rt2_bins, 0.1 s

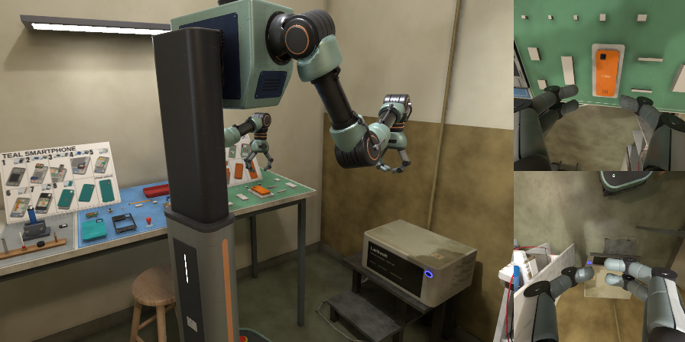R 490 -322 195, 0 0 -100, 20 98 0, 13, tips 0 -15 130, 12 14 130, -12 15 131. L 445 253 117, -12 -1 -99, 93 -35 -11, 53, tips 0 34 132, 12 -36 136, -12 -36 136. Base. Camera -602 -660 511, 72 64 -27, 66 -75 -3

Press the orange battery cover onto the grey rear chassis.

0 128 128 128 128 128 128 229 128 128 128 128 128 128 128 128 128 122 128 129 129 125 124 71 128 136 129 128 123 128 128 123 128 128 128 128
